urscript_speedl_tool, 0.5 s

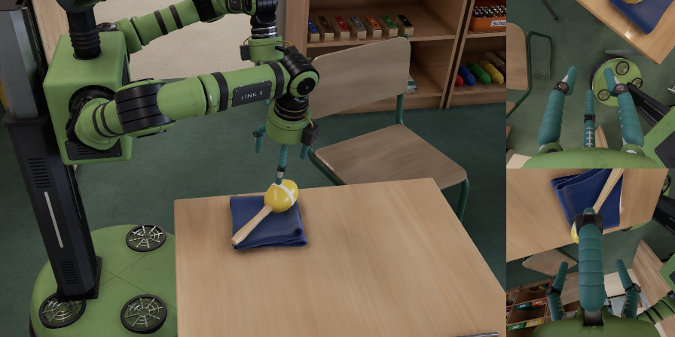R 54 695 943, -11 98 15, -90 -3 -43, 98. L 42 692 1222, 10 94 -33, -40 -26 -88, 46. Camera 874, 0 60 80, 100 0 0

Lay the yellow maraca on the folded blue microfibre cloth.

halt
